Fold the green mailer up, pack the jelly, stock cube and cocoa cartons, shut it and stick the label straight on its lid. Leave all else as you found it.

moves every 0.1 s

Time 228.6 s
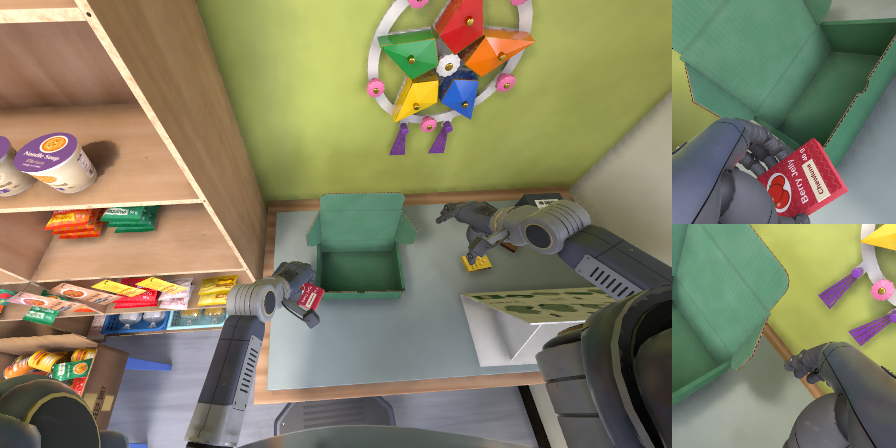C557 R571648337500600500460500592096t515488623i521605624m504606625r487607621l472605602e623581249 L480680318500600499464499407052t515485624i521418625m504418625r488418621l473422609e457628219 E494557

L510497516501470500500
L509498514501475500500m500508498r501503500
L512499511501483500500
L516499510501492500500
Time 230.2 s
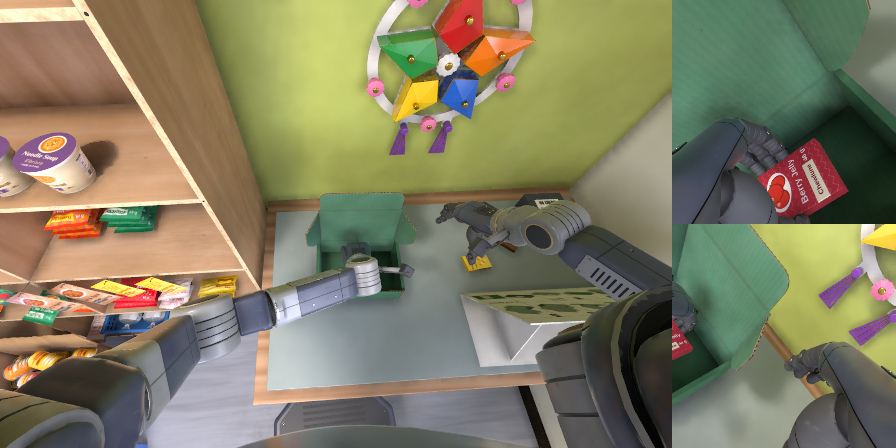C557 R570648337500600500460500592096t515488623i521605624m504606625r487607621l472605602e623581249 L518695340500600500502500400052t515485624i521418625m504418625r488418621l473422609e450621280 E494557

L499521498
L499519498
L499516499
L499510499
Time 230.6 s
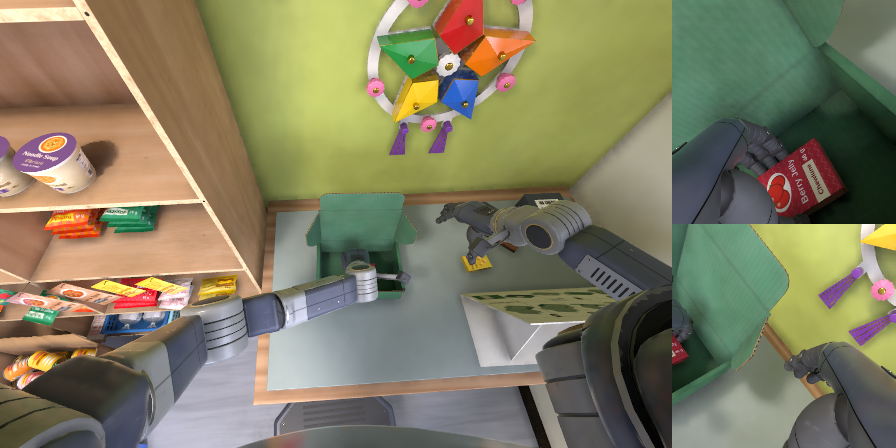C557 R570648337500600500460500592096t515488623i521605624m504606625r487607621l472605602e623581249 L518704339500600500501500400052t515485624i521418625m504418625r488418621l473422609e454621280 E494557

Lt500482497i499509499m500507499r500503500
L499499499500499500500t500493500i500503500m500503500r500501500
Lt500501500i500499500m500499500r500499500l500499500
Lt500502500i500498500m500498500r500498500l500498500
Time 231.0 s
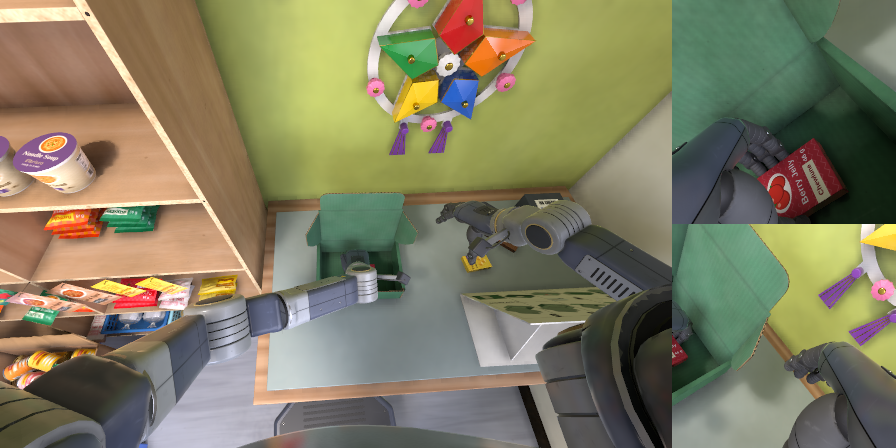C557 R570648337500600500460500592096t515488623i521605624m504606625r487607621l472605602e623581249 L519705339500600500502500400056t515488625i521417625m504417625r488417622l473421609e455620280 E494557

Lt500502500i500497500m500497500r500496500l500496500
Lt500503500i500496500m500496500r500495500l500495500
Lt500508500i500494500m500494500r500494500l500489499
Lt500507500i500496500m500496500
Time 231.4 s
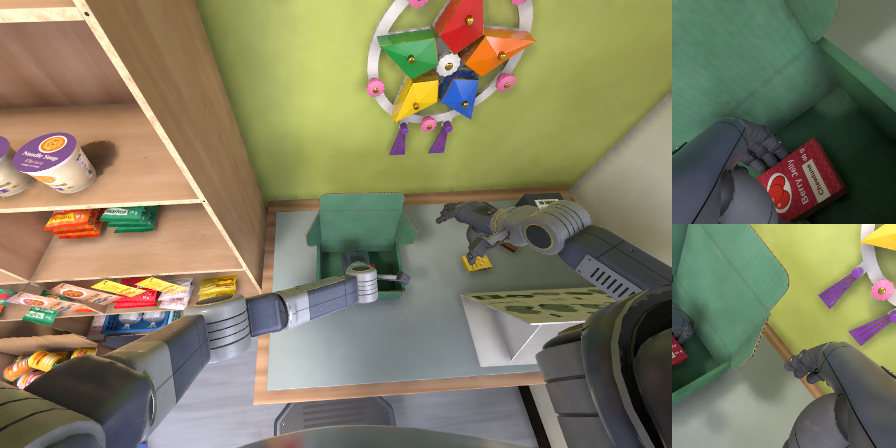C557 R570648337500600500460500592096t515488623i521605624m504606625r487607621l472605602e623581249 L518705339500600499502499400067t515493625i521411625m504412625r488411622l472411608e455620280 E494557

Lt500504500r500498500l500495500
hold
Lt500503500i500497500m500497500r500497500l500497499
hold
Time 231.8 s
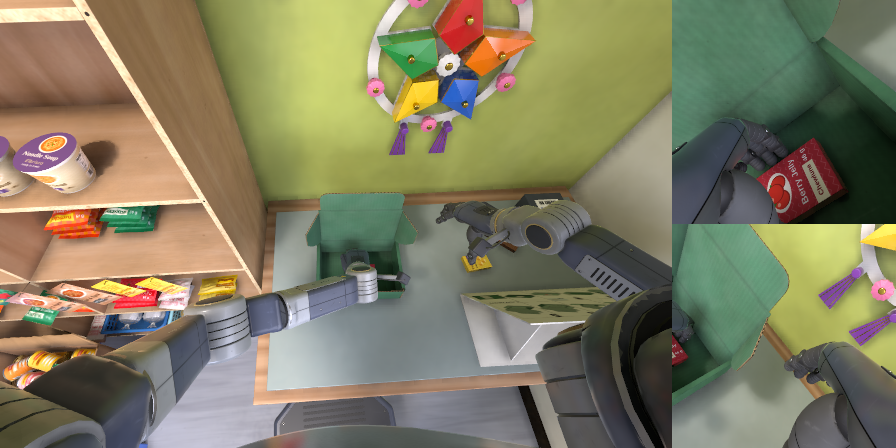C557 R570648337500600500460500592096t515488623i521605624m504606625r487607621l472605602e623581249 L519705339500600499502499400073t515497625i521409625m504409625r488409622l472408608e455620280 E494557

Ll500498499
L499500499
hold
hold
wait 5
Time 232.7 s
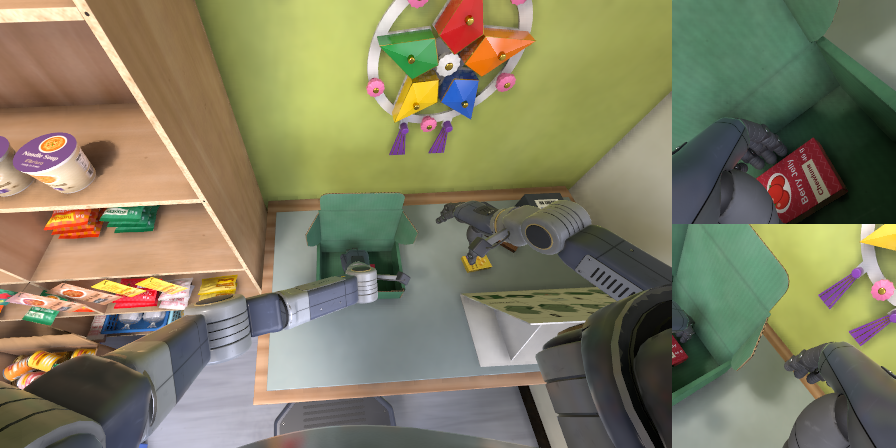C557 R570648337500600500460500592096t515488623i521605624m504606625r487607621l472605602e623581249 L518705339500600499502500400075t515498625i521408625m504408625r488407622l473409609e455620280 E494557

L499490499
L499479499
L499468499e487500501
L498462498e486499502
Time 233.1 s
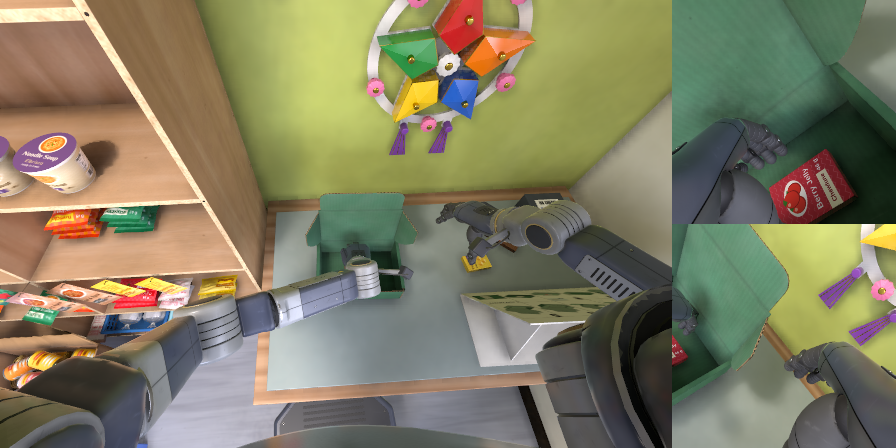C557 R570648337500600500460500592096t515488623i521605624m504606625r487607621l472605602e623581249 L519694340500600500502500400075t515498625i521408625m504408625r488407622l473409609e451621280 E494557

L496461498
L492466495
L478475489
L463483483
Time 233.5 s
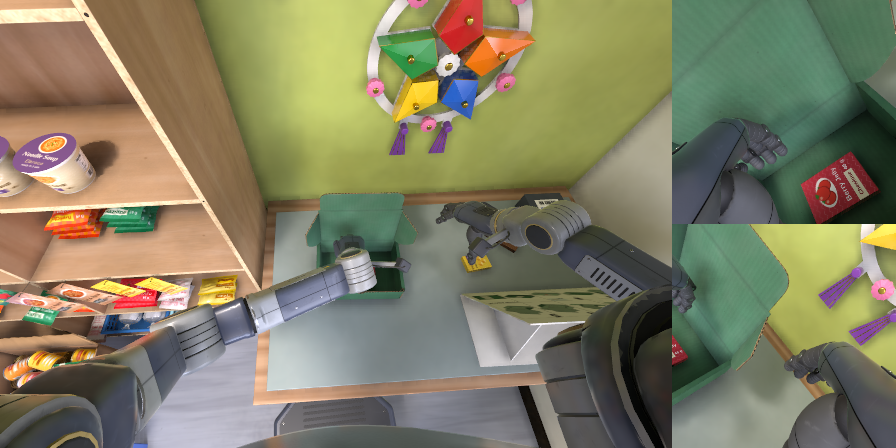C557 R570648337500600500460500592096t515488623i521605624m504606625r487607621l472605602e623581249 L512681336500600500502500400075t515498625i521408625m504408625r488407622l473409609e443623276 E494557

L454490479
L453494477e488520429
L457496478e516518414
L462497481500500500500e541508413
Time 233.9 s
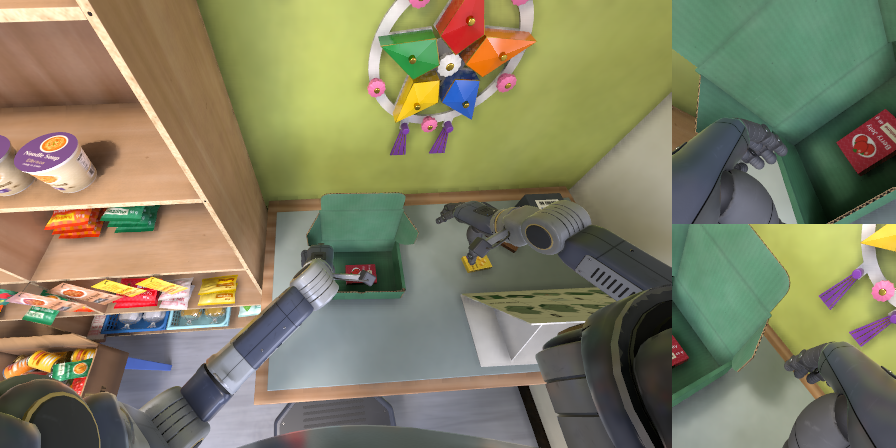C557 R571648337500600500460500592096t515488623i521605624m504606625r487607621l472605602e624581249 L493678328501600500502500400075t515498625i521408625m504408625r488407622l473409609e440631246 E494557

L469498485
L475498490t500502500i500498500m500498500r500498500l499495498
L477491497t500503500i500497500m500497500r500497500
L476482503500499501500t500502500i500498500m500498500r500498500
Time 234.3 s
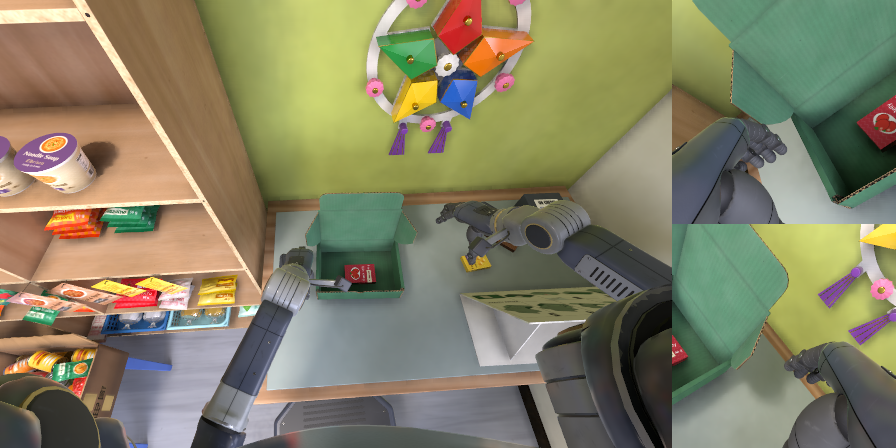C557 R570648337500600500460500592096t515488623i521605624m504606625r487607621l472605602e623581249 L481675325500600500502500400080t515501625i521406625m504406625r488405622l473407608e453630226 E494557

L471477507500498500500t500506500i500494500m500494500r500494500l500493497
L465476510500497500500t500502500i500498500m500498500r500498500l500496498
L467481509t500505500i500495500m500494500r500495500l500494497
L475489507500498500500
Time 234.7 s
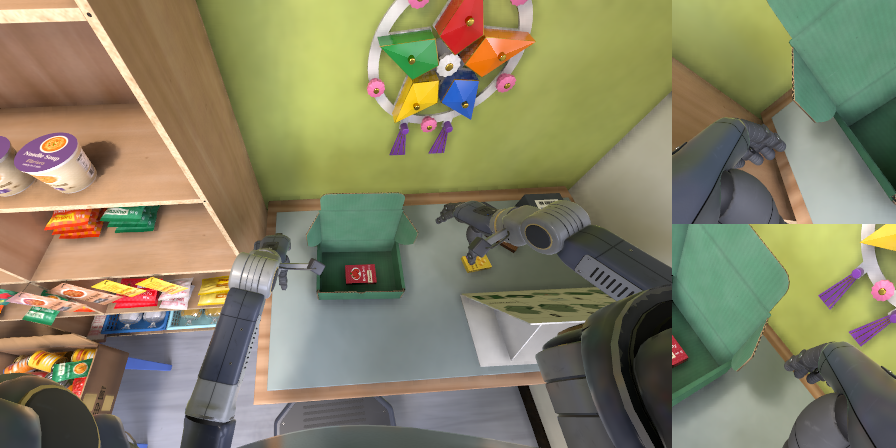C557 R571648337500600500460500592096t515488623i521605624m504606625r487607621l472605602e623582249 L469666329500600500506500400091t515506625i521400625m504401625r488400622l473401605e453631228 E494557

L485496504
L494499501
hold
hold
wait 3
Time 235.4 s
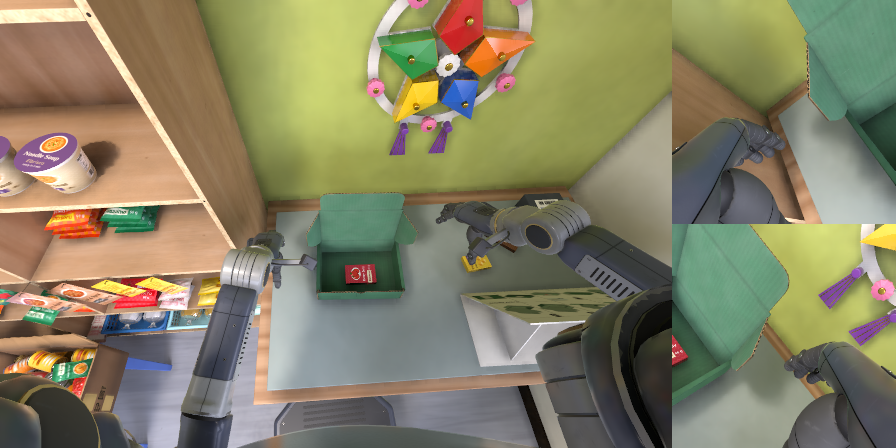C557 R571648337500600500460500592096t515488623i521605624m504606625r487607621l472605602e623581249 L466666330500600500507500400094t515508624i521399625m504399625r488399622l472399604e453631229 E494557

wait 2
L498500499 B500499501
L497499499 B499498501
L497499500 B499497502
L497499500500501500500 B499496502
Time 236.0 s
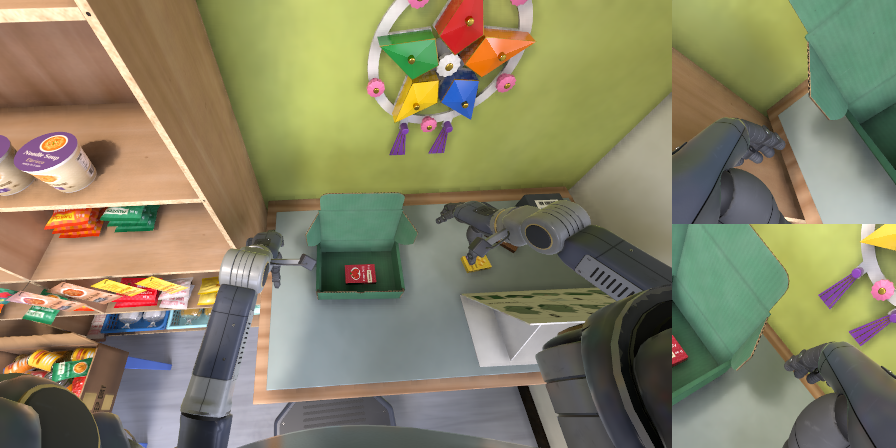C557 R571648337500600500460500592096t515488623i521605624m504606625r487607621l472605602e623581249 L466666331500600500507500400094t515508624i521399625m504399625r488399622l473399604e453631229 E494557

L497500500 B499495503
L496500501 B499494503
L496500501 B499494503
L495499501500501500500 B498493504
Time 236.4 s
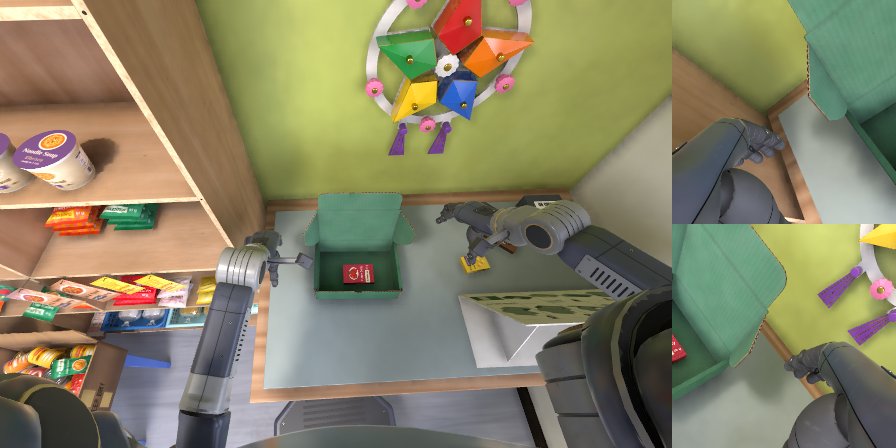C557 R571648337500600500460500592096t515488623i521605624m504606625r487607621l472605602e623581249 L464666331500600499506499400094t515508624i521399625m504399625r488399622l473399604e452631230 E494557

L494499501 B498493505
L494499501500501500500 B498492505
L494500502500501500500 B498491505
L494500502500501500500 B498490506
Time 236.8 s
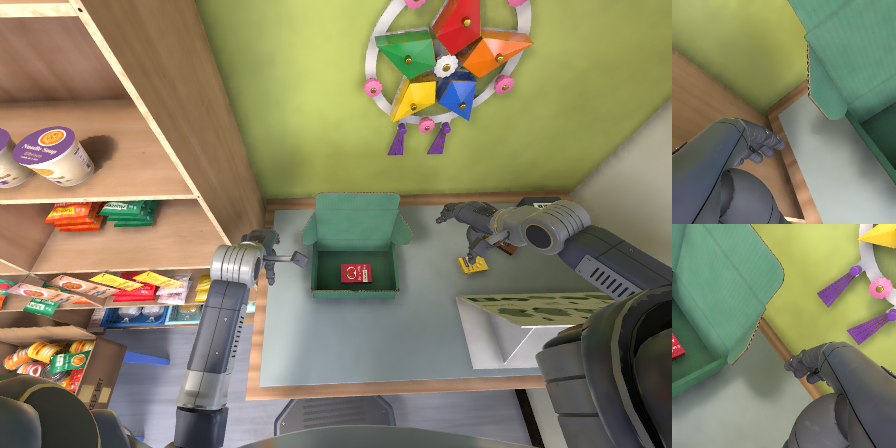C557 R571648337500600500460500592096t515488623i521605624m504606625r487607621l472605602e623581249 L462666332500600499504499400094t515508624i521399625m504399625r488399622l473399604e451631231 E494557

L494499502501502500500 B498490506
L493499503 B497489507
L493500503500501500500 B497488507
L492500502500501500500 B497488507
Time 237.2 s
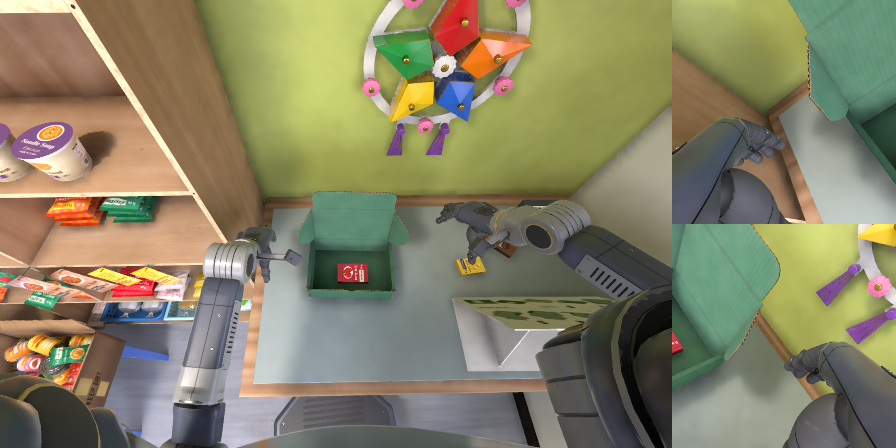C557 R571648337500600500460500592096t515488623i521605624m504606625r487607621l472605602e623581249 L459666334500600500502500400094t515508624i521399625m504399625r488399622l473399604e451631232 E494557

L492500502500502500500 B497488507
L492500503 B497487508
L491499504500502500500 B497486508
L491499504 B496486509
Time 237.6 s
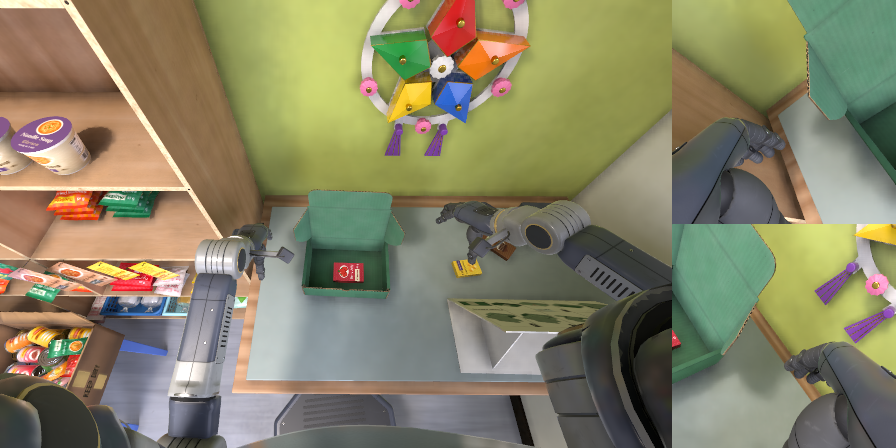C557 R571648337500600500460500592096t515488623i521605624m504606625r487607621l472605602e623581249 L456666336500600499499499400094t515508624i521399625m504399625r488399622l473399604e449632234 E494557

L492500504500502500500 B496485509
L492500504 B497485509
L491499504500502500500 B497485509
L491499505 B496484509
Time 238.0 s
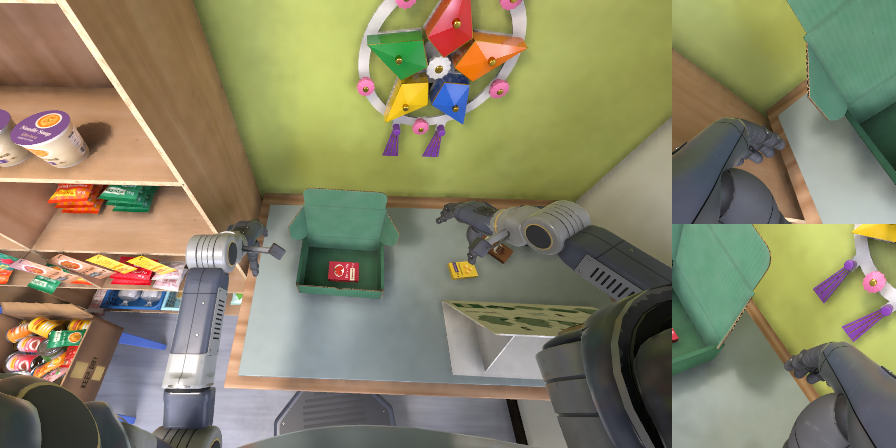C557 R571648337500600500460500592096t515488623i521605624m504606625r487607621l472605602e623581249 L452666338500600499496499400094t515508624i521399625m504399625r488399622l473399604e447632237 E494557

L490500505500502500500 B496484509
L490500504501502500500 B496484510
L490499504501502500500 B496484510
L490499505500502500500 B496483510
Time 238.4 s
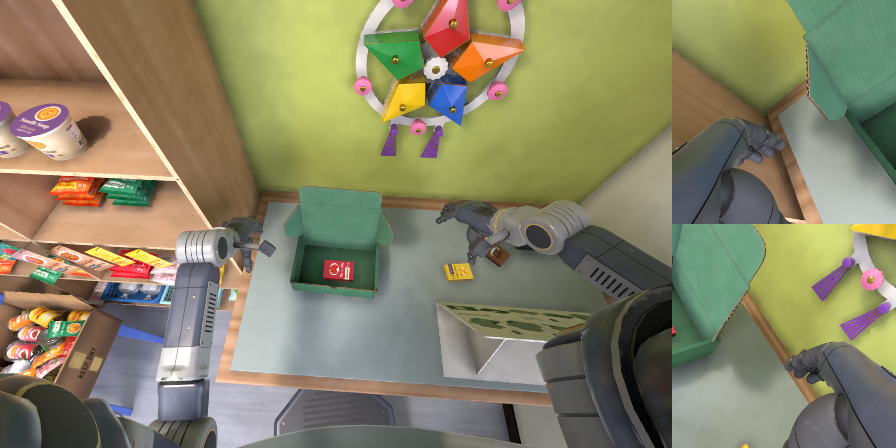C557 R571648337500600500460500592096t515488623i521605624m504606625r487607621l472605602e623581249 L448666341500600500493500400094t515508624i521399625m504399625r488399622l473399604e445632239 E494557

L491500505500502500500 B496483510
L491500505500502500500 B496484510
L491499505500502500500 B496484510
L490499505500502499500 B496483510
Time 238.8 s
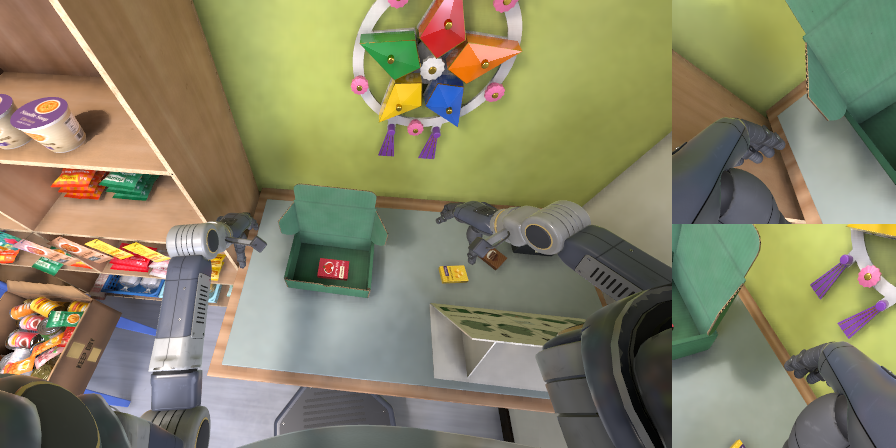C557 R571648337500600500460500592096t515488623i521605624m504606625r487607621l472605602e623581249 L445666343499600499490499401094t515508624i521399625m504399625r488399622l473399604e442632242 E494557

L490500505500502499500 B496483510
L491500505500502500500 B496484510
L491499506 B496484510
L490499506501502500500 B497483509
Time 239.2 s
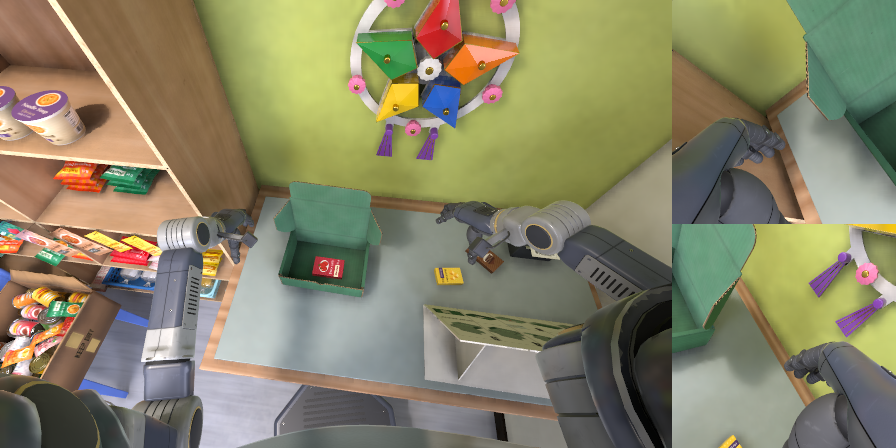C557 R571648337500600500460500592096t515488623i521605624m504606625r487607621l472605602e623581249 L441666346500600499487499401094t515508624i521399625m504399625r488399622l473399604e438631246 E494557

L491500505 B497484509
L492500505500502500500 B496484510
L492499506500502500500 B496484510
L491499505500502500500 B496485509
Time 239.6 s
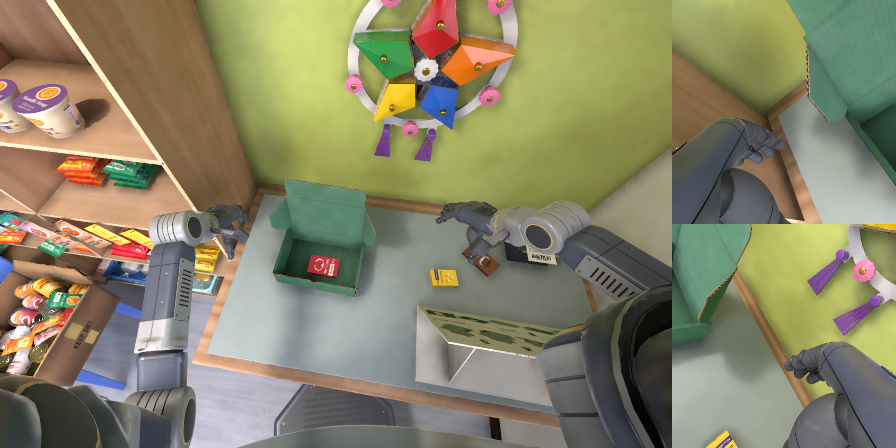C557 R571648337500600500460500592096t515488623i521605624m504606625r487607621l472605602e623581249 L437666349500600499484499401094t515508624i521399625m504399625r488399622l473399604e436631248 E494557

L492499505 B497486508
L492500504500502500500 B497486508
L492500505 B497486509
L492500505500501500500 B496486508
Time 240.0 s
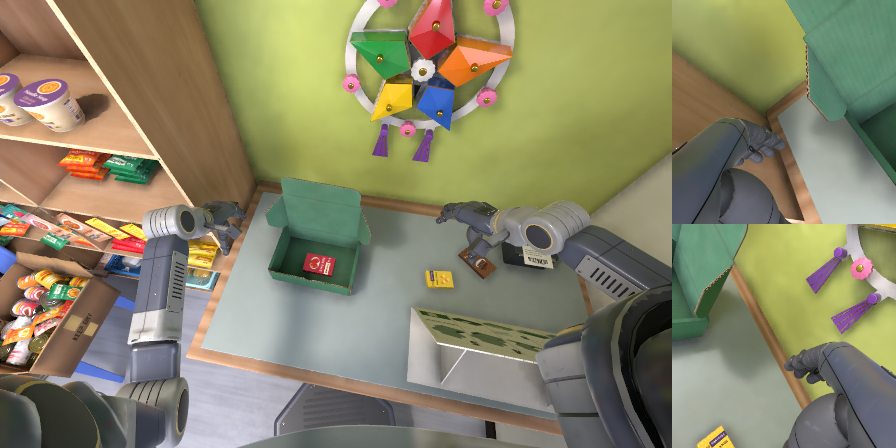C557 R571648337500600500460500592096t515488623i521605624m504606625r487607621l472605602e623581249 L434666352500600499482499402094t515508624i521399625m504399625r488399622l473399604e433630251 E494557

L494499505501502500500 B497487508
L494499504 B497487508
L493500504500501500500 B497488507
L494500504500501500500 B497489506
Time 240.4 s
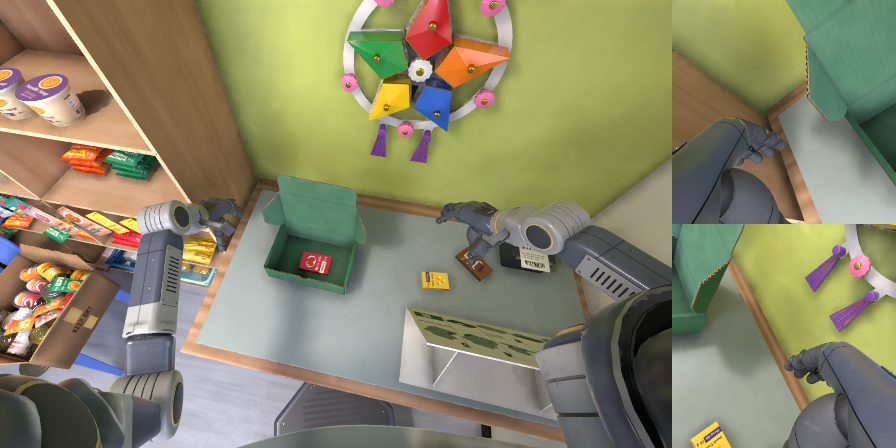C557 R571648337500600500460500592096t515488623i521605624m504606625r487607621l472605602e623581249 L431666354500600500479500402094t515508624i521399625m504399625r488399622l473399604e430629254 E494557

L494499503500501500500 B498490506
L494499503500501500500 B498490506
L495500503500502500500 B498490506
L496500503 B497491506
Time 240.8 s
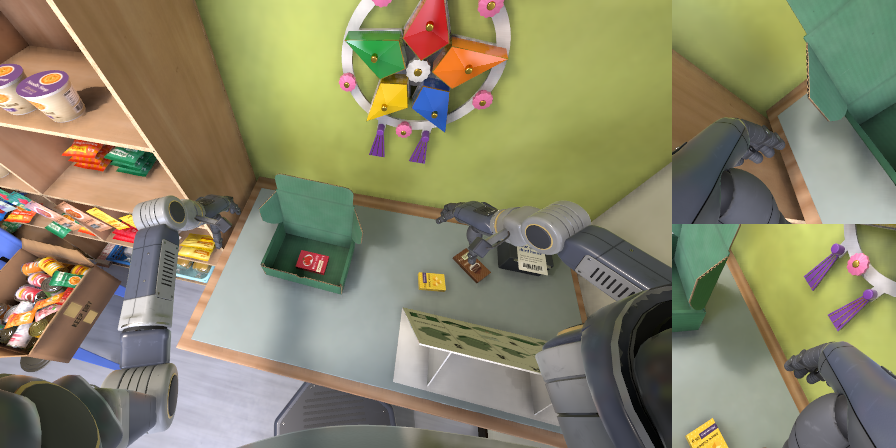C557 R571648337500600500460500592096t515488623i521605624m504606625r487607621l472605602e624581249 L429666356499600499477499403094t515508624i521399625m504399625r488399622l473399604e429628256 E494557

L496499502 B498492505
L496499502 B498493504
L496499502500501500500 B498493504
L496500502 B499494503
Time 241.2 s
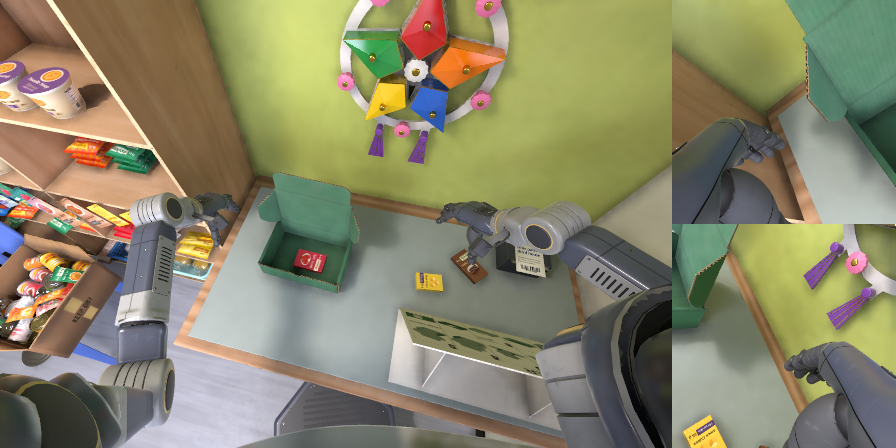C557 R571648337500600500460500592096t515488623i521605624m504606625r487607621l472605602e623581249 L428666358499600499476499403094t515508624i521399625m504399625r488399622l473399604e427627258 E494557

L497500501e494498502 B499495503
L498500501 B499496503
L497499500 B499497502
L498499499500501499500 B500498501
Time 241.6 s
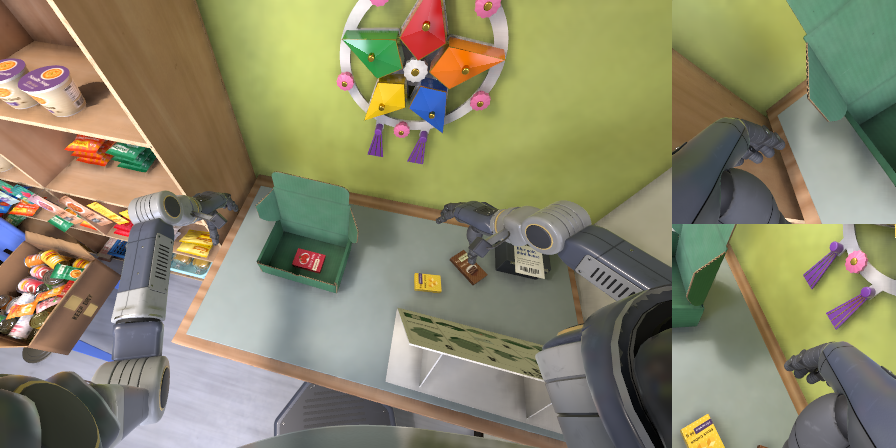C557 R571648337500600500460500592096t515488623i521605624m504606625r487607621l472605602e623581249 L427666359499600499476499403094t515508624i521399625m504399625r488399622l473399604e425626258 E494557

B500498501
hold
L499500500
hold
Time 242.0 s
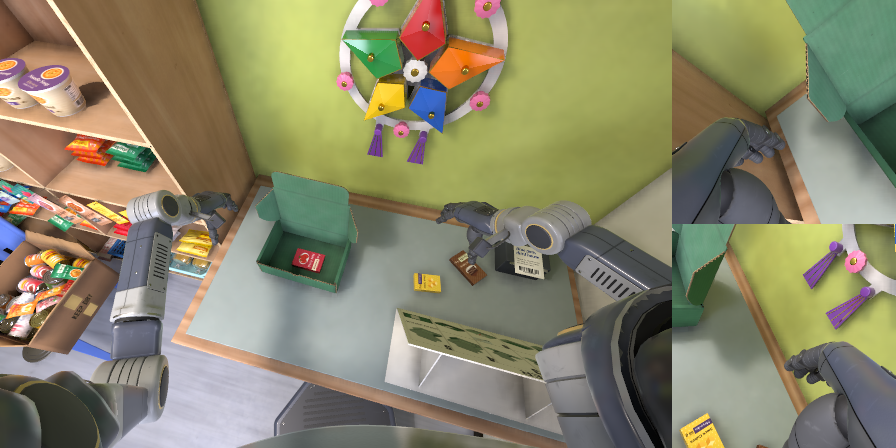C557 R571648337500600500460500592096t515488623i521605624m504606625r487607621l472605602e623581249 L427666359500600499475499403094t515508624i521399625m504399625r488399622l473399604e425626259 E494557

hold
hold
hold
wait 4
R499501499 L499499499
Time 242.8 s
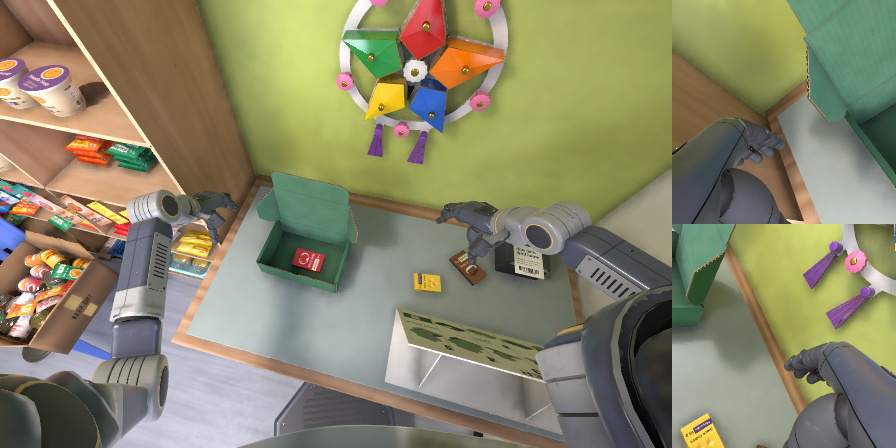C557 R571648337500600500460500592096t515488623i521605624m504606625r487607621l472605602e623581249 L427666359500600499475499403094t515508624i521399625m504399625r488399622l473399604e425626259 E494557

R499504499e500505501 Le499504502
R500508499e500509501 Le498508502
R500511499e500512501 L500498499e497511503
R500513499e500514501 Le496513504
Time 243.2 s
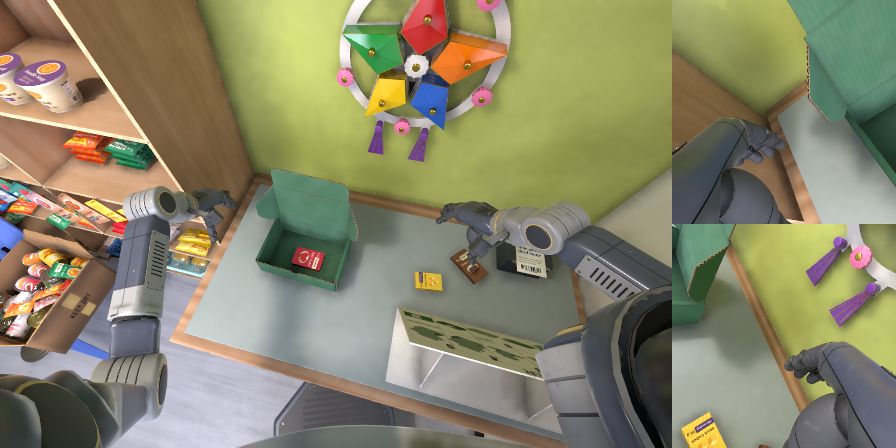C557 R571649337500600500460500592096t515488623i521605624m504606625r487607621l472605602e623582249 L427662359500600499475499403094t515508624i521399625m504399625r488399622l473399604e424626259 E494557

R499516498e500517501 Le496515504
R499517498e500519501 Le495516505
R500518499e500519501 Le495516506
R500518499e500519501 Le495515506
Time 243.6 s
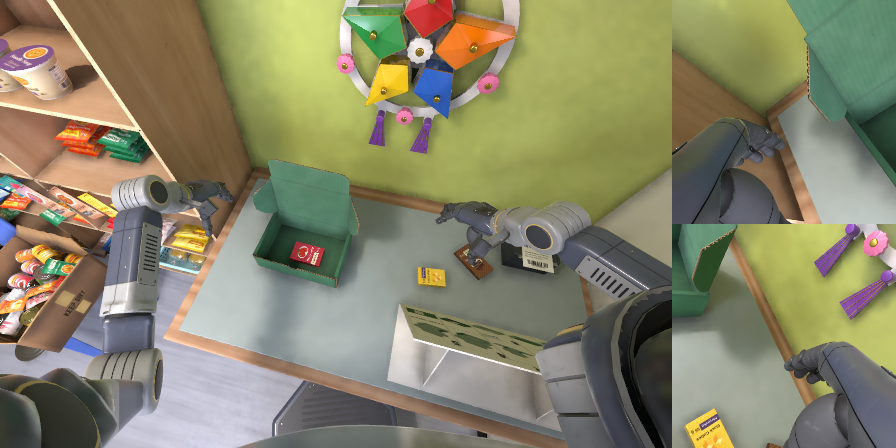C557 R571648337500600500460500592096t515488623i521605624m504606625r487607621l472605602e623581249 L427654359500600499475499403094t515508624i521399625m504399625r488399622l473399604e423625261 E494557

R500517499e500518501 Le495514506
R499515499e500516501 L500500499e495512505
R499512499e500513502 L500500499e496510505
R499509499e500510501 Le497507504
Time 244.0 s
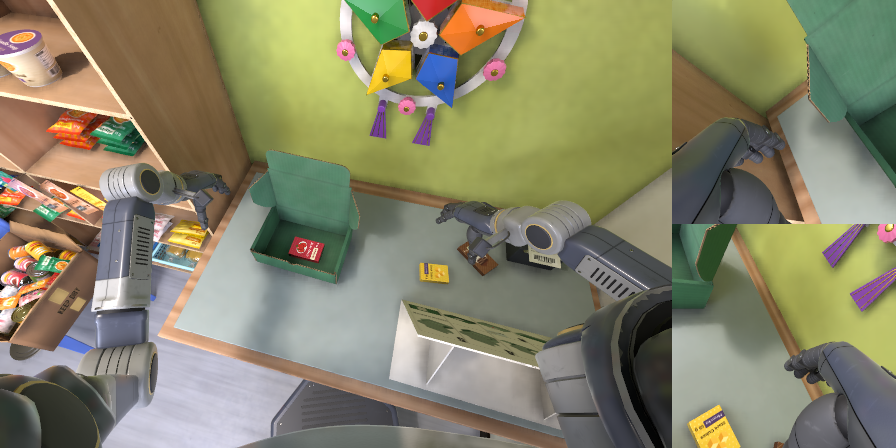C557 R571648337500600500460500592096t515488623i521605624m504606625r487607621l472605602e623581249 L427647359500600499475499403094t515508624i521399625m504399625r488399622l473399604e421623263 E494557

R500505499e500506501 L499500499
hold
hold
hold
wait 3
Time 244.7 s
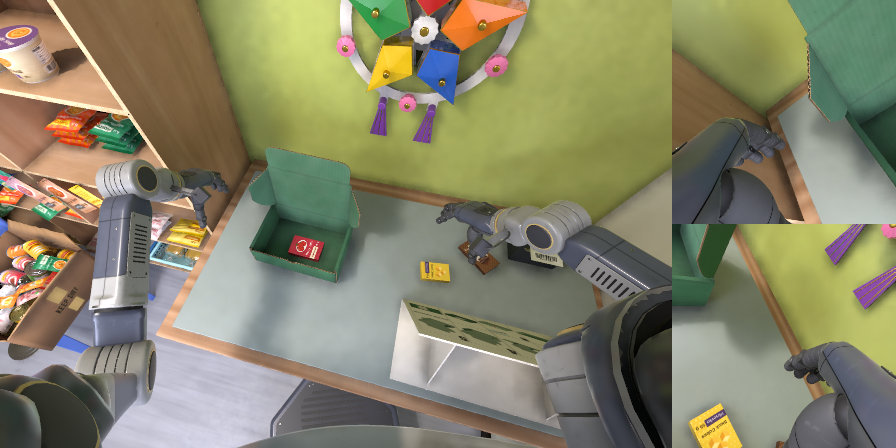C557 R571648337500600500460500592096t515488623i521605624m504606625r487607621l472605602e623581249 L427646359500600499475499403094t515508624i521399625m504399625r488399622l473399604e420623263 E494557

hold
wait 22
R499501498500495500500
R499502497500489500500
R499504497500482500500
